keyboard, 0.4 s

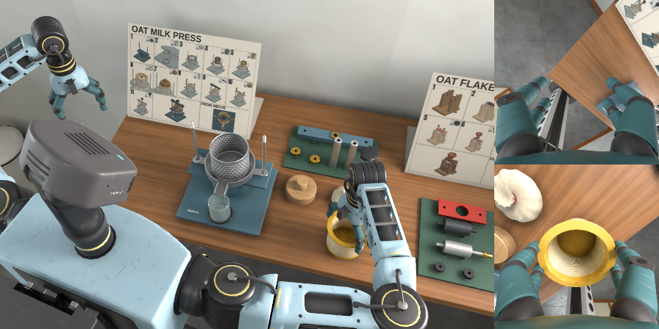R 240 994 547, 0 100 0, 50 0 -87, 100, tips 19 -58 132, 19 59 132, -19 59 132, -19 -59 132. L -436 813 796, 0 100 0, 87 0 49, 84, tips 18 50 131, 19 -50 131, -19 -50 131, -19 50 131. Base. Camera 1083, -1 80 60, 100 2 0

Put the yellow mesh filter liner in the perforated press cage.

R> a57 r56 w19 x15 L> x1
